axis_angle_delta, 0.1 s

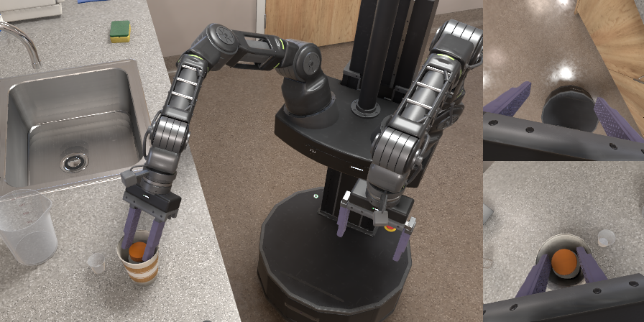R 776 -232 108, 55 -3 -83, -5 -100 0, 47. L 549 198 157, 0 0 -100, 0 -100 0, 110. Camera 1248 292 1071, -60 -34 -72, -50 87 0

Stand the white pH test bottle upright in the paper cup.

right position: -0.9 0.0 1.7; rotation: -0.21 -0.90 0.37 0.1
left position: 0.0 0.0 0.0; rotation: -0.21 -0.98 0.02 0.1
